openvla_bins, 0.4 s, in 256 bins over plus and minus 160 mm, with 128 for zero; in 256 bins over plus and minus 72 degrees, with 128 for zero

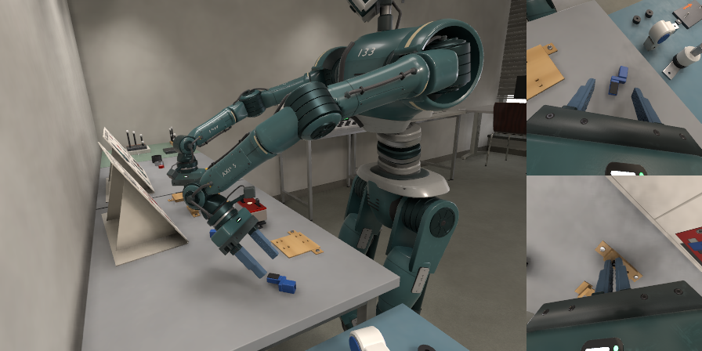R -246 98 1080, 7 96 28, -99 3 15, 7. L 7 187 672, 70 71 -6, -37 29 -88, 66. Base. Camera 421, -7 -96 -28

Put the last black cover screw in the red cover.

141 104 110 126 105 121 0 128 128 128 128 128 128 153 128 128 128
